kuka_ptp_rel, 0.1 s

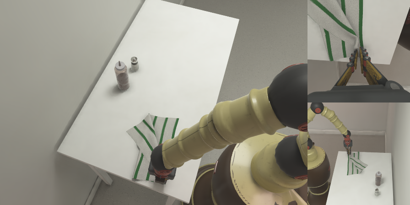R joints -21 2 40 112 0 26 -75, 414 151 937, 0 0 -100, -99 -11 0, 7. Torso joints 275. Camera 376 341 1900, 17 -46 -87, -94 -35 0

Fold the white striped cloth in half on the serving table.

PTP_REL {A1 0.08, A2 0.05, A3 0.02, A4 -0.04, A5 0.00, A6 -0.04, A7 -0.09}
GRIP(23.7)
